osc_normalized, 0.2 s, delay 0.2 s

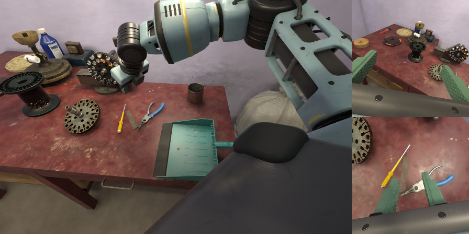R 653 -221 188, 48 -1 -88, 15 -98 10, 40. L 475 362 505, 93 -28 -26, -31 -94 -11, 110. Camera 185 -51 522, 53 -44 -73, -64 -77 0

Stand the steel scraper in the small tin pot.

[0.099, 0.273, -0.034, -0.040, -0.151, 0.144, 0.28, 0.000, 0.000, 0.000, 0.000, 0.000, 0.000, -1.00]
